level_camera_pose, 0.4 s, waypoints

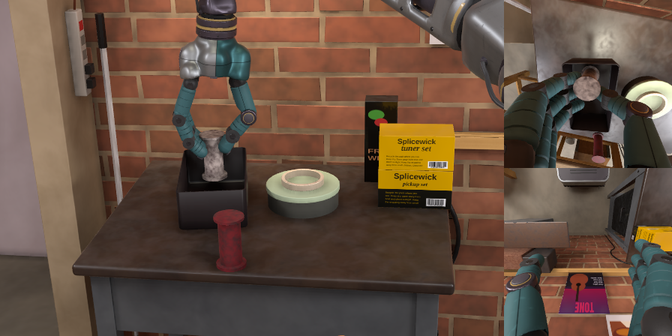R 622 457 1568, 0 100 0, -98 0 17, 202, tips 0 -119 232, 37 116 235, 0 116 235, -37 116 235. L -113 631 1700, -9 100 0, 100 9 0, 26, tips 0 28 231, 37 -26 234, 0 -26 234, -37 -21 233. Camera 1690, -2 38 93, 100 4 0
R656614642500600500402500517202t500500500i500500500m500500500r500500500 L472658675491600500600509500026t500500500i500500500m500500500r500500500

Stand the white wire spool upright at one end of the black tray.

L472665675490600500600510500011t500492498i500506498m500506498
